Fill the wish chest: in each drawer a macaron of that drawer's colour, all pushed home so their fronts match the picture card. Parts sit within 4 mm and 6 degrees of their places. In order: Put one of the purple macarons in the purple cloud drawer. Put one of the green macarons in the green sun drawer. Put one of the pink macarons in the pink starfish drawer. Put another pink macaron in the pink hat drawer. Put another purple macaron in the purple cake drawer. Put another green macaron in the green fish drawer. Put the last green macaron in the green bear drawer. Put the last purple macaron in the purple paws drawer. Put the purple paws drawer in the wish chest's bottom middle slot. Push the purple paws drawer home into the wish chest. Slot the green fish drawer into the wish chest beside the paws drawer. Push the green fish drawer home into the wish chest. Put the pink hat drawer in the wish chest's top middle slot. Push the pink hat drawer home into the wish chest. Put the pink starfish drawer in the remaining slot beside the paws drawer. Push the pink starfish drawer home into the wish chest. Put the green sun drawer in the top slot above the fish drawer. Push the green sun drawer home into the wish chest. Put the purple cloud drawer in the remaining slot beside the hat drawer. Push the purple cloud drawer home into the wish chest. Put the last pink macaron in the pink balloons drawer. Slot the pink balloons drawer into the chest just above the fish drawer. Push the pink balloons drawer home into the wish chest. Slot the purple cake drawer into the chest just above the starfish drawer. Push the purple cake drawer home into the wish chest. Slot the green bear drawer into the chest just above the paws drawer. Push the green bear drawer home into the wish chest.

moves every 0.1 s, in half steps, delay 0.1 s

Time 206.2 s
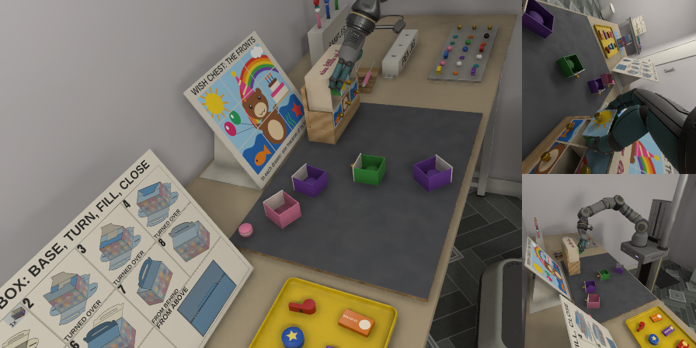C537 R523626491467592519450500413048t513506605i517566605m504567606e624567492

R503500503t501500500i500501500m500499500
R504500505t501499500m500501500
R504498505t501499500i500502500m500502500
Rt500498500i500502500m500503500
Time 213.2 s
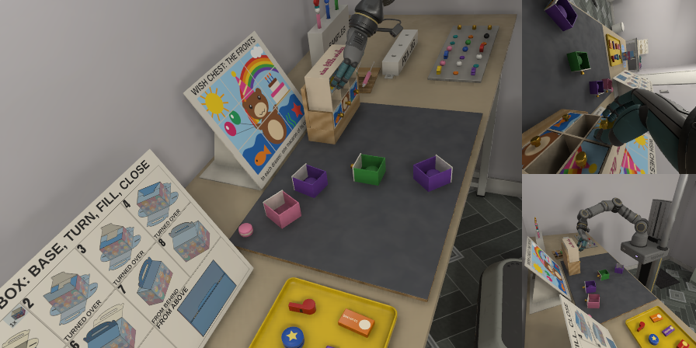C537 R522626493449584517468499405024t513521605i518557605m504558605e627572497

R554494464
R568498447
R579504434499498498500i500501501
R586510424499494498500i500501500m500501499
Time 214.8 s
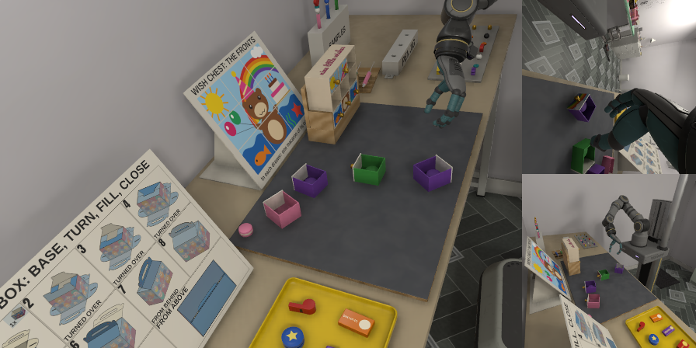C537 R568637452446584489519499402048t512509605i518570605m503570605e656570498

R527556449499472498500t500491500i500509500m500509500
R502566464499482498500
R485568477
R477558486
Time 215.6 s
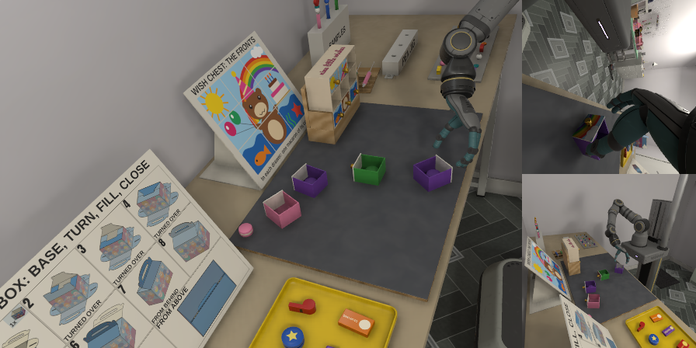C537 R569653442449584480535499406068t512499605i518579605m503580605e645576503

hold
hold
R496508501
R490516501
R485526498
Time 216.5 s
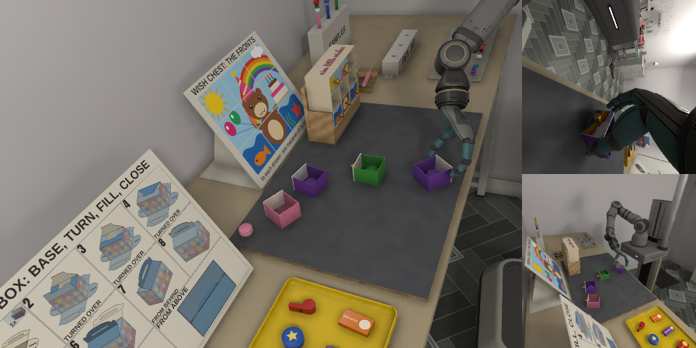C537 R566658442449584481535499406068t512499605i518579605m503580605e641579504

hold
hold
Rt500502500i500498500m500497500
Rt500504500i500495500m500495500
hold
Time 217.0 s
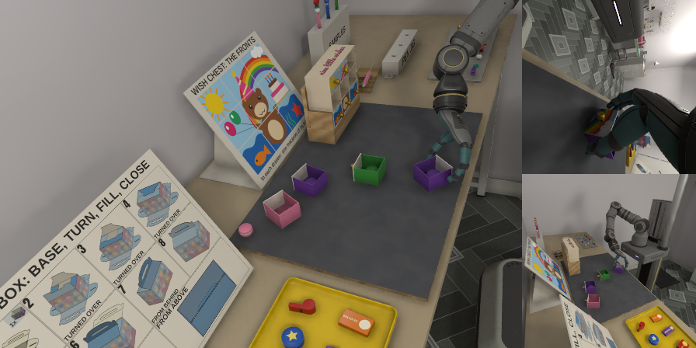C537 R565660441449584481534500406066t512500605i518578605m503578605e639580504

Rt500503500i500495500m500495500
Rt500503500i500495500m500495500
Rt500503500i500495500m500495500
Rt500503500i500495500m500495500
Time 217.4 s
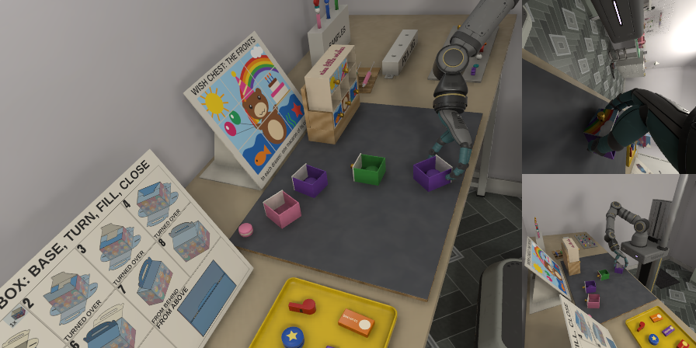C537 R565660441449584481534500406054t513504605i518571605m503571605e639580504

Rt500503500i500495500m500495500
Rt500503500i500495500m500495500
Rt500499500i499500500m500499500
Rt500504500i500498500
Rt500509500i500496500m500499500
Rt500511499i500495499m500498499
Ri500494499m500496499
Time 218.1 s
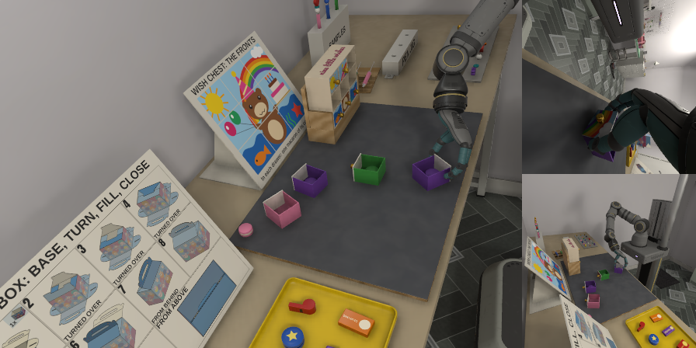C537 R565660441449584481534500406049t513506605i518568606m503568606e639580504

Rt501510499i500493499m500495499
hold
hold
R498486501
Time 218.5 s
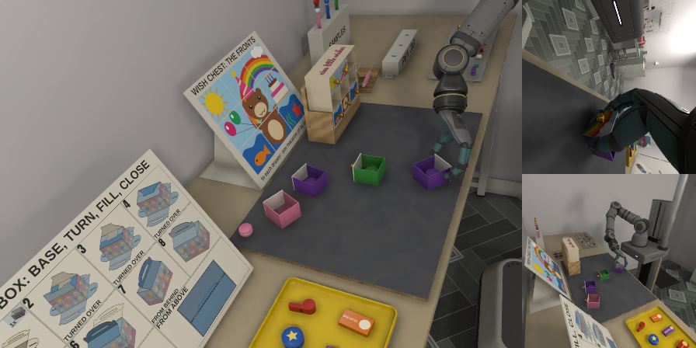C537 R565660441449584481534500406048t513507604i518567605m503568605e639580504

R498470501e509480493
R498446501e520468488
R501426502498502501500e529460484
R500414515498506501500e543458482
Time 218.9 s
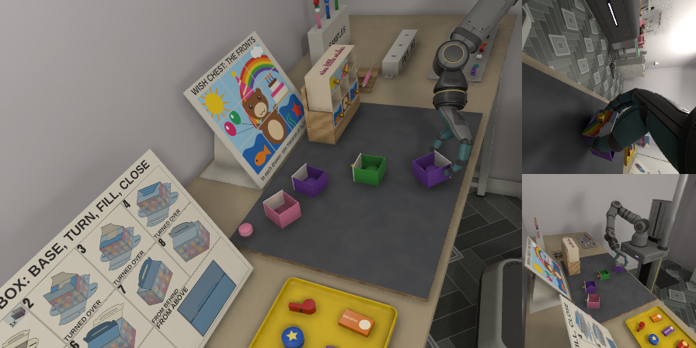C537 R565655441449584481534500406048t513507604i518567605m503568605e641576502

R497410534498512501500e555460482
R491422565500524500500e562470485
R484438592500534500500e563480486
R480454612500542500500e559486488
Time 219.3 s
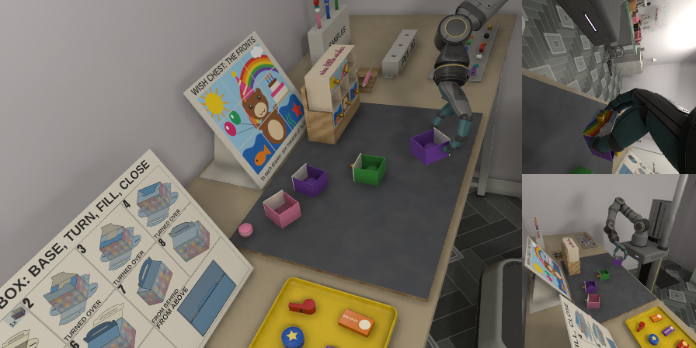C537 R565643445447583483529499404048t513507604i518567605m503568605e647571500

R478464622498546501500e553490489
R477468625498548501500
R475468625498548501500
R473468626500548500500
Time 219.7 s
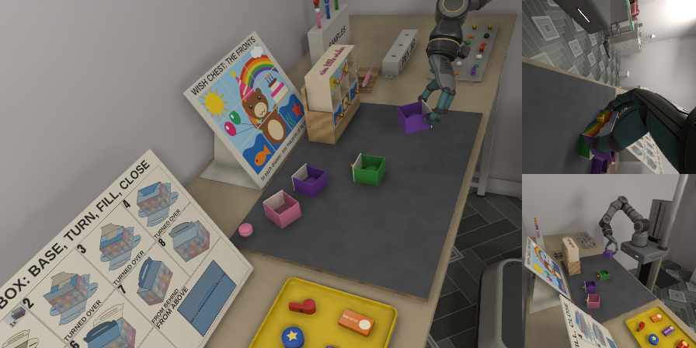C537 R561636465445583497504499400048t513507604i518567605m503568605e657569498

R473470626500548500500
R474470628500548500500
R475470625501548502500
R476468621501546502500
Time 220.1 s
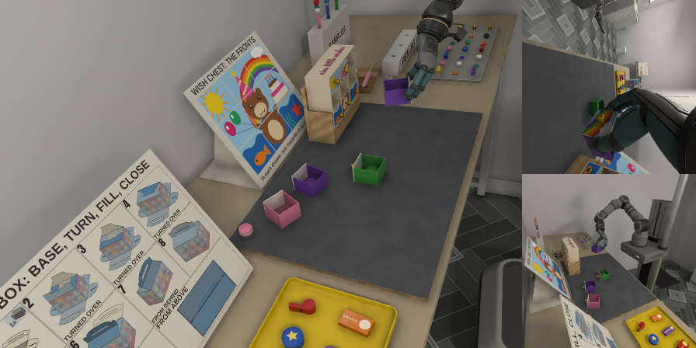C537 R557631485446584510478498402048t513507604i518567605m503568605e659568497

R476470613501544502500
R478476598500538500500t499510500
R477482579500530500500
R477488558500520500500
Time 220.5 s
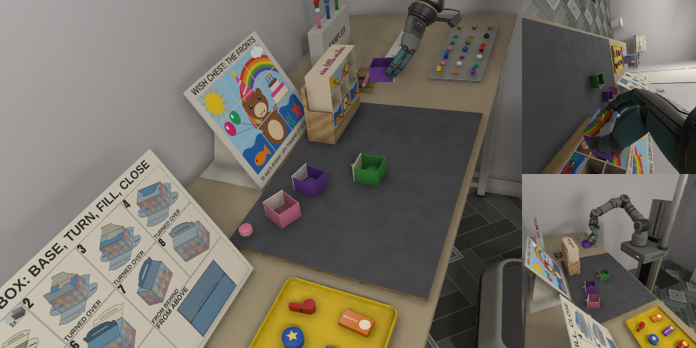C537 R554627501449583521459498409048t513507604i518567605m503568605e659567496

R474492541
R473498528502506499500
R471500521
R470502519
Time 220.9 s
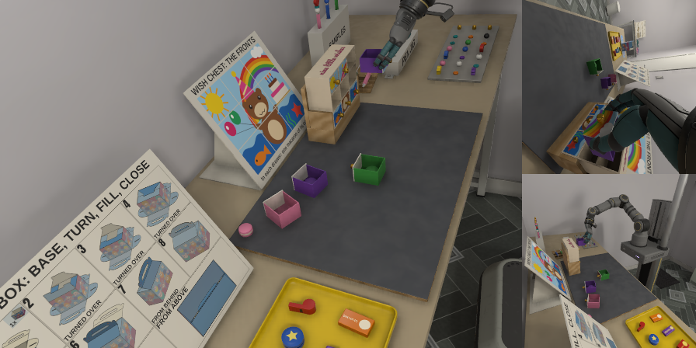C537 R550626509451583525451498413048t512507605i518567605m503568605e655567497

R471500516
R480500512
hold
hold
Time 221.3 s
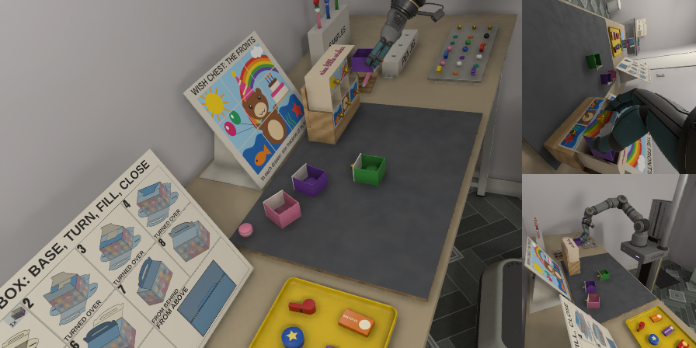C537 R546626512451583526451499413048t512507605i518567605m503568605e651568498

R498500501
Rt501510499
hold
hold
R498498499501502502500
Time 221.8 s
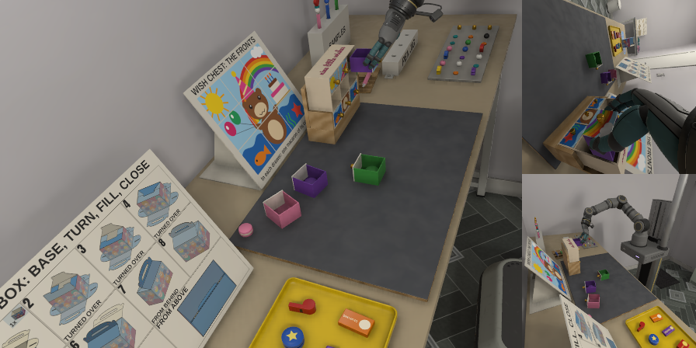C537 R545626512451583526451499413048t512507604i518567605m503568605e650568498

R496498499501502504500
R496496499
R494496500501502504500
hold
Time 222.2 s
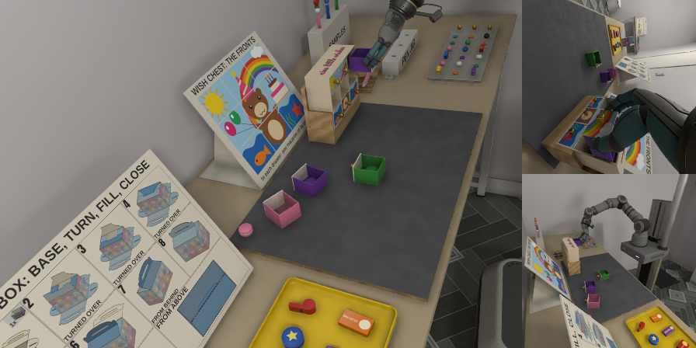C537 R545626512450582527450498413048t512507604i518567605m503568605e651568498

hold
hold
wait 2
R500500500502498499500
hold
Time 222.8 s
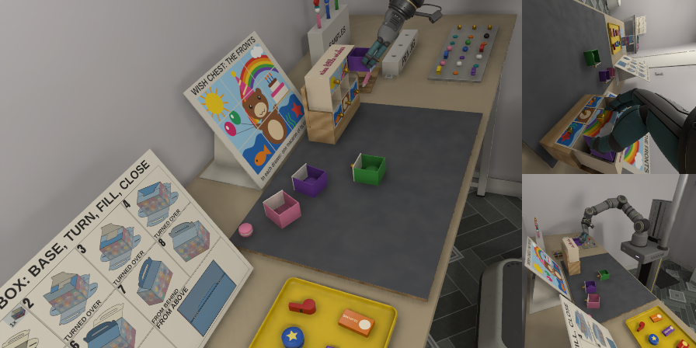C537 R544626512450582528450498414048t512507604i518567605m503568605e651568498

hold
R500500500501498502500
R499502498
hold
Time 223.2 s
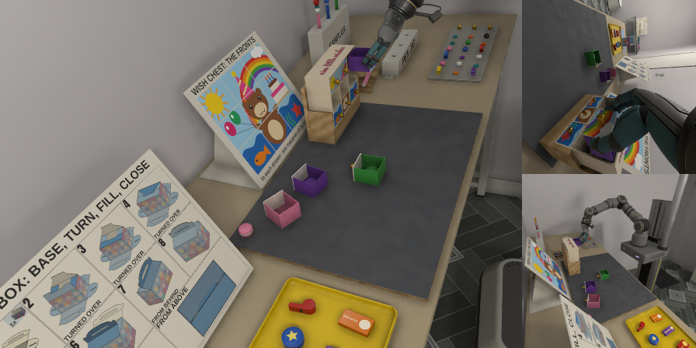C537 R544626512449582528451499413048t512507604i518567605m503568605e651568498

R498500501
R497500503t502510500
hold
R496500501
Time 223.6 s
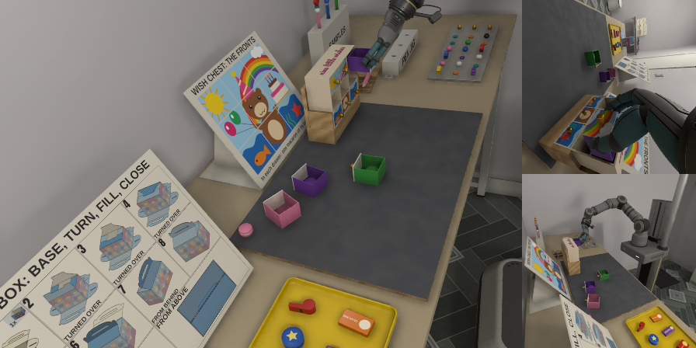C537 R544626512449581528451498413048t513507604i518567605m503567605e651569499

R496500501
R494500502
hold
R495498504
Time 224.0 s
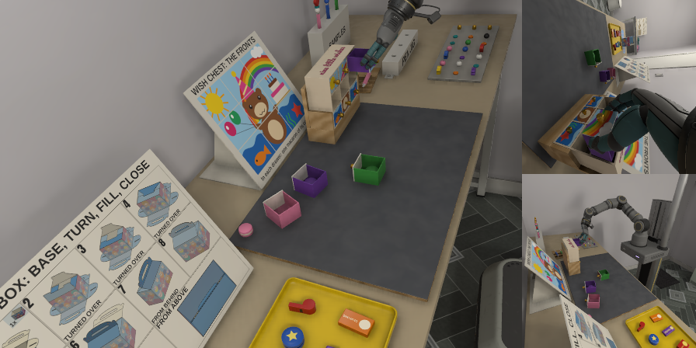C537 R544626512449581527451498413048t514507604i518567605m503567605e650569499

Rt499510499
R497498503
hold
hold
